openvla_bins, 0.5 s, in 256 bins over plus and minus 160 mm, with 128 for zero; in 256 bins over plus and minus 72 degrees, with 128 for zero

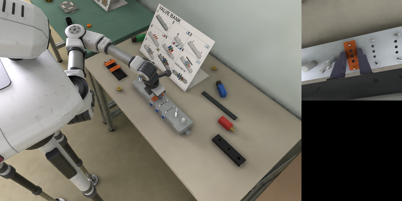R 36 -27 1118, 23 43 87, 61 63 -47, 25. Base. Camera 937, 0 -60 -80

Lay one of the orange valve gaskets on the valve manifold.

128 128 128 128 128 128 92 128 128 128
